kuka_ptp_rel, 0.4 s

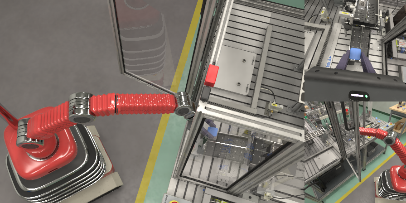R joints 24 41 58 -15 48 27, 767 -396 154, 42 -41 -81, -70 -72 0, 43. Camera 287 -698 1664, 19 34 -92, 88 -47 0

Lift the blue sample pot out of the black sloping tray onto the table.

PTP_REL {A1 3.13, A2 2.77, A3 -6.41, A4 1.59, A5 7.53, A6 0.25}
GRIP(37.3)
